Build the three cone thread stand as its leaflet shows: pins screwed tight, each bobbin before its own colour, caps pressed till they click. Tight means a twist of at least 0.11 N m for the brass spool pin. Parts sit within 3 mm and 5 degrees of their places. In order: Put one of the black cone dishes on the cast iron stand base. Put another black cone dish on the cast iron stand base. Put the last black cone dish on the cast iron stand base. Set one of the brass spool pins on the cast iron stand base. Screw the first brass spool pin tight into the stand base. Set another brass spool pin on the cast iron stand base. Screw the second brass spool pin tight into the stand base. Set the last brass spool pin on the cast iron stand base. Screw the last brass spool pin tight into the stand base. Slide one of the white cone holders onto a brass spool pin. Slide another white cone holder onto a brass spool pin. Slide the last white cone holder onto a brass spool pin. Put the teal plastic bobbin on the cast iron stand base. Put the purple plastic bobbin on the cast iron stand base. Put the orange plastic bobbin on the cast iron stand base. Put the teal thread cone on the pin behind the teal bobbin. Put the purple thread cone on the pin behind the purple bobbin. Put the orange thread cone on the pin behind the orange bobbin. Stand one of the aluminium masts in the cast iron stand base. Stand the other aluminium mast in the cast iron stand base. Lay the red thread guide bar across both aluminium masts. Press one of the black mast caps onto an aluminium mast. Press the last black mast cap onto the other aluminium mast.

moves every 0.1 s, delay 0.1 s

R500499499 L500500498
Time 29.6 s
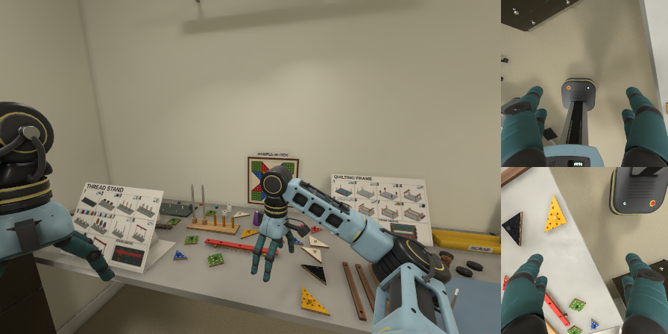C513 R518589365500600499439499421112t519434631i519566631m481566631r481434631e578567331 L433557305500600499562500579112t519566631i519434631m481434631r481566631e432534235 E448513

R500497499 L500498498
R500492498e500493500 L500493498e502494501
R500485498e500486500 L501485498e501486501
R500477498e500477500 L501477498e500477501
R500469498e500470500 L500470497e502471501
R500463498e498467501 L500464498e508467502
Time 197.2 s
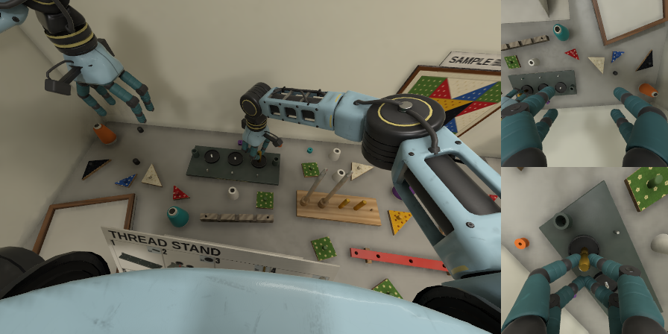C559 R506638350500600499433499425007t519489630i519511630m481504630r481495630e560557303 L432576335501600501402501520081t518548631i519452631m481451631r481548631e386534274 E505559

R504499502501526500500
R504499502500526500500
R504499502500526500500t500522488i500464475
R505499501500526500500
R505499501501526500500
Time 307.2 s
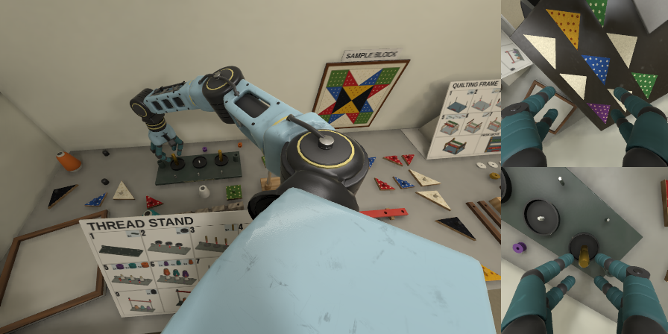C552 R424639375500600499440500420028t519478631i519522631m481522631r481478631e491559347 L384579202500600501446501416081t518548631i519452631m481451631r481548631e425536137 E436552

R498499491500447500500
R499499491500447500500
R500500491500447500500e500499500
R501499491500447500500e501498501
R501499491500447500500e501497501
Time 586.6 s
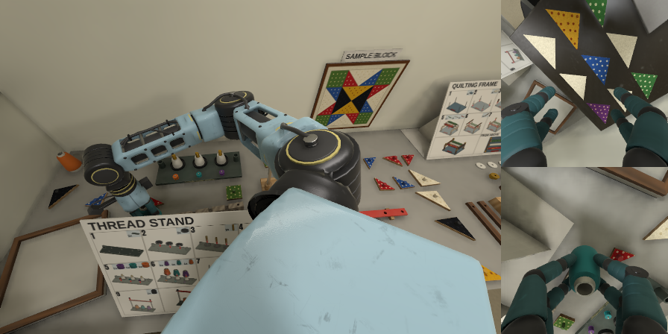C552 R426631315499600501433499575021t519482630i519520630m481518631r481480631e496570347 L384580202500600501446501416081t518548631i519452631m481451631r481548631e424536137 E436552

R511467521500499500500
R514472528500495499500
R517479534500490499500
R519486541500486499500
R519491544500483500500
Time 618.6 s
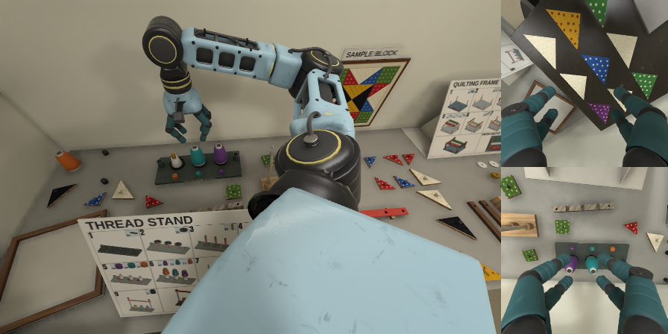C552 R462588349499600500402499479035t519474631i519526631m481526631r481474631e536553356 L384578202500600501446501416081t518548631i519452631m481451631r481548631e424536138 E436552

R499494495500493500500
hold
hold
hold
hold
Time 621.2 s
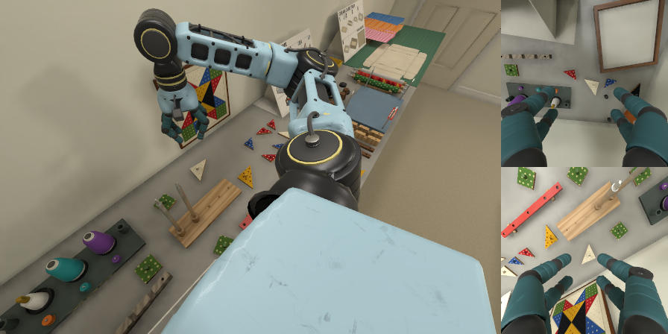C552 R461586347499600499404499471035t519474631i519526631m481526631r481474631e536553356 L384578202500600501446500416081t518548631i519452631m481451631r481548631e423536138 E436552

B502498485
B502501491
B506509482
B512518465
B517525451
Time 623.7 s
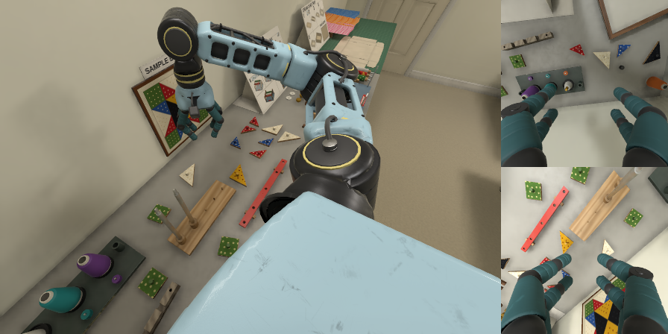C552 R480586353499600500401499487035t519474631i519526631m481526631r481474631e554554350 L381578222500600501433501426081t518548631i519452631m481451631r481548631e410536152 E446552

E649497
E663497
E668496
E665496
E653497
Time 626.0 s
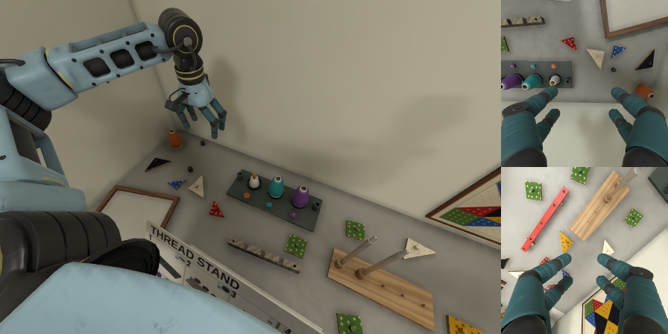C550 R620587272500600501474499597035t519474631i519526631m481526631r481474631e626554198 L467586362501600506407499538072t518544631i519456631m481456631r481544631e406542311 E528550

L461527530507477500500r500499500
L461528530507477500500t500499500i500501500m500501500r500499500
L461527530507477500500r500498500
L462528530507477500500r500499500
L462528531507477500500t500495500i500507500m500507500r500494500
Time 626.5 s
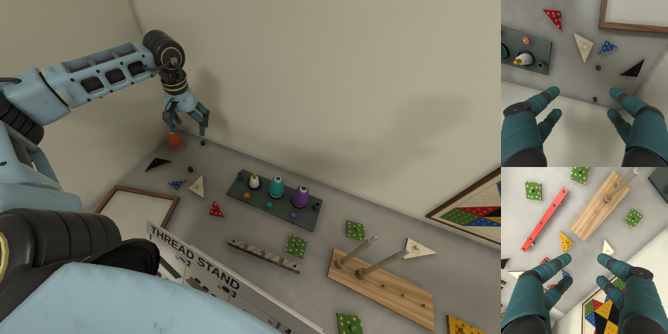C550 R620587272500600501474499597035t519474631i519526631m481526631r481474631e627554198 L452597374498599514400497508068t518542631i519458631m481458631r481542631e402546308 E528550

L462528531507477500500t500497500i500503500m500503500r500497500
L462527531508477500500t500496500i500506500m500506500r500494500
L462526530508477499500t500499500i500501500m500501500r500499500
L463526530508477499500t500496500i500506500m500506500r500494500
L465527531507478500500t500499500i500502500m500502500r500498500e510499509
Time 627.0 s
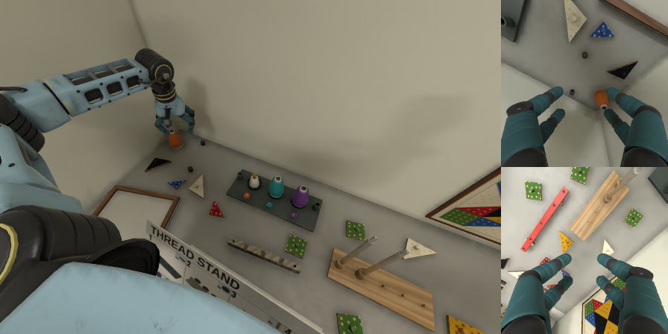C550 R620587272500600501474499597035t519474631i519526631m481526631r481474631e627554198 L437608386493598521403498477059t518538631i519463631m481463631r481538631e402548308 E528550

L468529534506482500500i500499500m500499500r500499500
L471530537504488500500i500499500m500499500
L473531538503493500500i500499500
L476531537
L480530534
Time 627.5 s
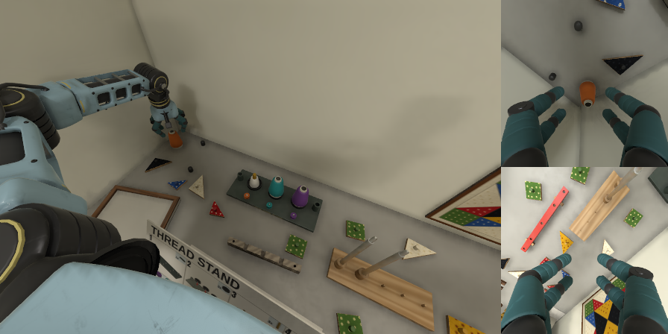C550 R620587272500600501474499597035t519474631i519526631m481526631r481474631e627554198 L424620399489597524409500458057t518537631i519464631m481464631r481536631e410549316 E528550

L484528528
L489524520
L493519513
L497512507
hold
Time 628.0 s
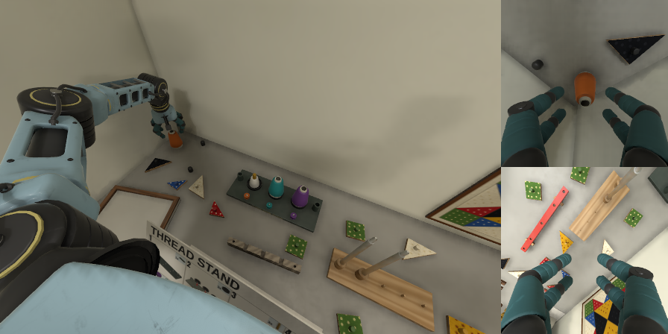C550 R620587272500600501474499597035t519474631i519526631m481526631r481474631e626554198 L419630408489596524410500457057t518537631i519464631m481464631r481536631e419554322 E528550

hold
hold
L500500499
hold
hold
L500502499
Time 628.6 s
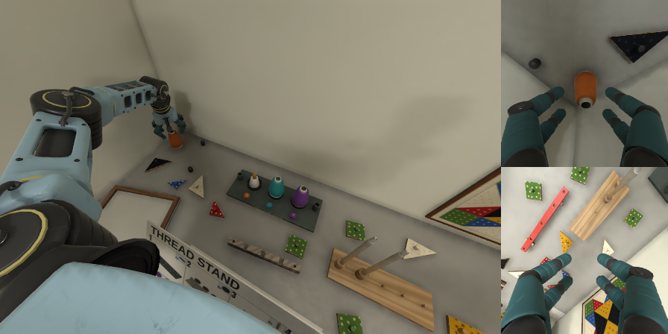C550 R620587272500600501474499597035t519474631i519526631m481526631r481474631e626554198 L419631409489596525410501457057t518537631i519464631m481464631r481536631e420554323 E528550

L499505499t500499500i500502500m500502500r500498500
L498509499i500501500m500501500r500500499
L498513498r500499500
L498516498t500499500
L499518498i500501500m500501500r500499500
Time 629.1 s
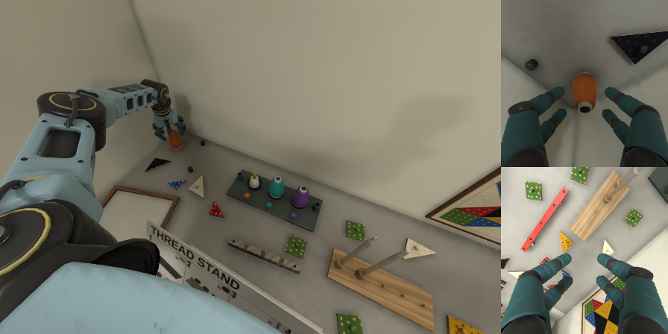C550 R620587272500600501474499597035t519474631i519526631m481526631r481474631e626554198 L418635409489596525410501457055t518536631i519465631m481465631r481535631e421556323 E528550

L499517498t500496500i500507500m500507500r500494500
L500515498t500499500i500501500m500501500r500499500
L500511499r500501500
L500508499
hold
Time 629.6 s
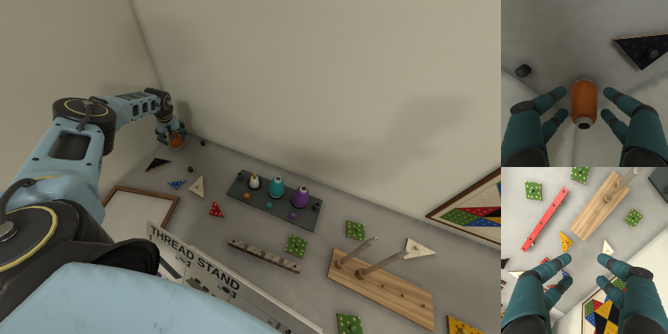C550 R620587272500600501474499597035t519474631i519526631m481526631r481474631e626554198 L418641409489596525410501457051t518534631i519467631m481467631r481534631e423560324 E528550

L500502499i500499500m500499500
hold
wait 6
L501498498
hold
hold
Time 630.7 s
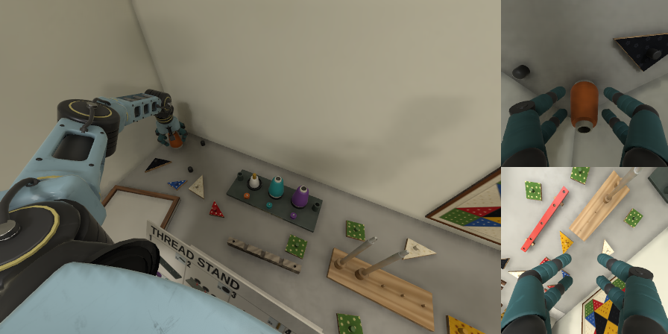C550 R620587272500600501474499597035t519474631i519526631m481526631r481474631e626554198 L418642409489596525410501457052t518534631i519466631m481466631r481534631e424560324 E528550

L500499498
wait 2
Lt500498500i500504500m500504500r500496500
Lt500492499i500512498m500512498r500488498
L500499499t500497500i500505500m500505500r500495500
Lt500490498i500514497m500514497r500486497
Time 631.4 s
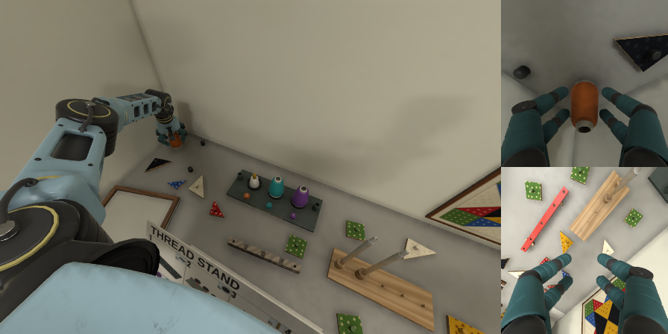C550 R620587272500600501474499597035t519474631i519526631m481526631r481474631e626554198 L418642409489596525410501457040t518529630i519473630m481473630r481527630e424560324 E528550

Lt500496501i500504501m500504501r500497501
L500499499i500503501m500498501r500502501
Lt500497502i500502502r500502501
Lt500496500i500504500
Lt500494500i500505500
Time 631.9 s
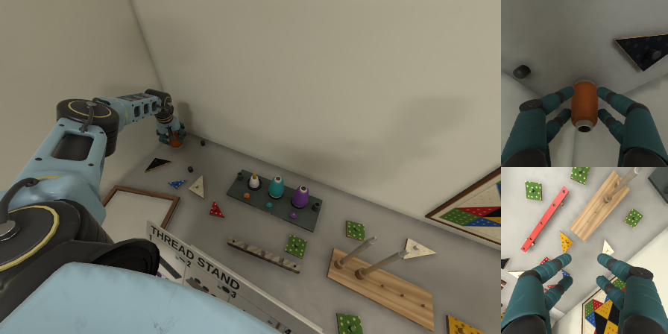C550 R620587272500600501474499597035t519474631i519526631m481526631r481474631e626554198 L418642409489596525410501457027t518523631i519480631m481473631r481528631e424560324 E528550

Lt500494500i500505500
Lt500495500i500505500
Lt500494500i500505500
Lt500494500i500505500
Lt500494500i500505500
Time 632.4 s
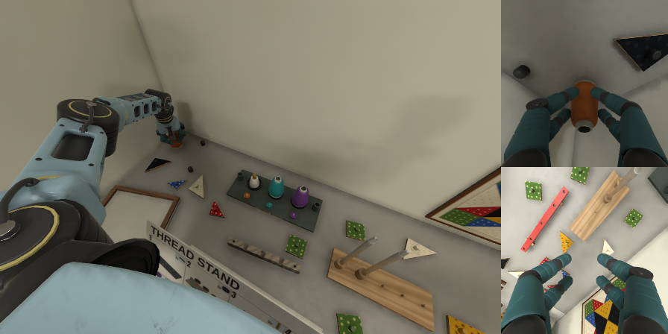C550 R620587272500600501474499597035t519474631i519526631m481526631r481474631e626554198 L418642409489596525410501457011t518514631i519487631m481472631r481528631e424560324 E528550

Lt500494500i500505500
Lt500494500i500505500
Lt500494500i500505500
Li500505500
Lt500495497i500508497m500509498r500491498
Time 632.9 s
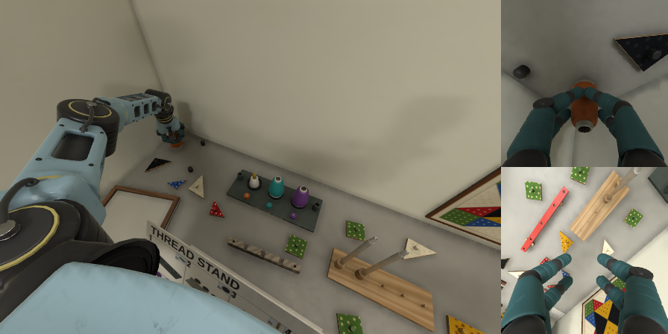C550 R620587272500600501474499597035t519474631i519526631m481526631r481474631e626554198 L418642409489596525410501457000t518506632i519493632m481473631r481527631e424560324 E528550

Lt500498499i500504499m500505500r500495500
Li500502499m500501500r500499500
Lt500492497i500512495m500510498r500490498
Lt500486493i500521489m500521493r500479493
Lt500482490i500526484m500527490r500473490
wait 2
Lm500525490
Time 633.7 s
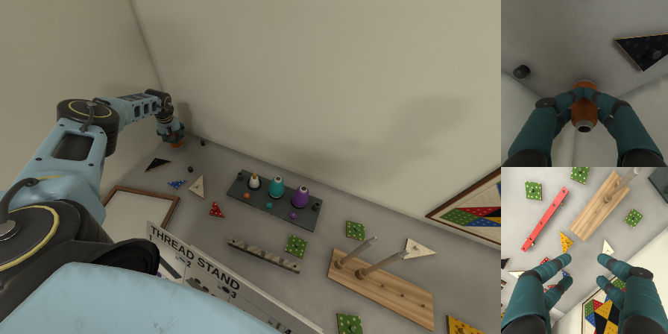C550 R620587272500600501474499597035t519474631i519526631m481526631r481474631e626554198 L418642409489596525410501457000t518504631i519494631m481476631r481525631e424560324 E528550

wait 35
L500497498
L500495498
L500492498
L500490498
L500488497
L501487497
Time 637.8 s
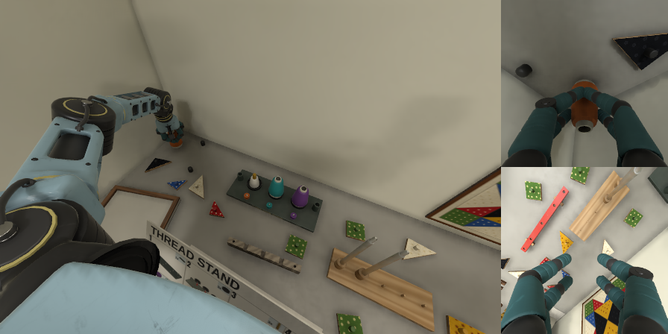C550 R620587272500600501474499597035t519474631i519526631m481526631r481474631e626554198 L418639409489596525409501457000t518504631i519494631m481476631r481525631e422558324 E528550

L501488496
L501490497
L500492497
L500493498
L500495498
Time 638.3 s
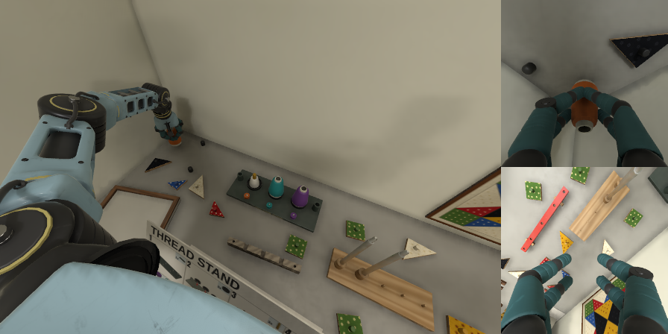C550 R620587272500600501474499597035t519474631i519526631m481526631r481474631e627554198 L418636408489596525410501457000t518504631i519494631m481476631r481525631e420556323 E528550

hold
hold
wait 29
L503494495
L506489492
L510481487
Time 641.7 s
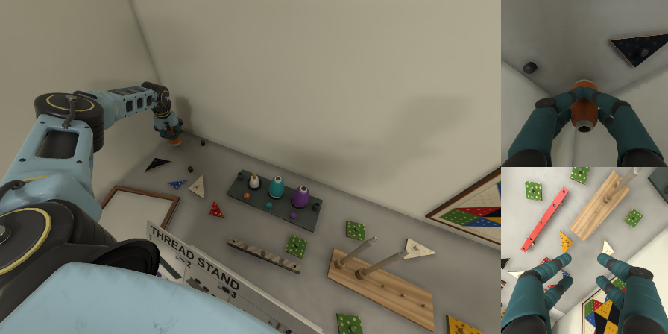C550 R620587272500600501474499597035t519474631i519526631m481526631r481474631e626554198 L419635408489596525409501457000t518504631i519494631m481476631r481525631e418555322 E528550

L514475484
L518470480
L522467477
L526469475500503500500e482487485
L529473474500506500500e484489487
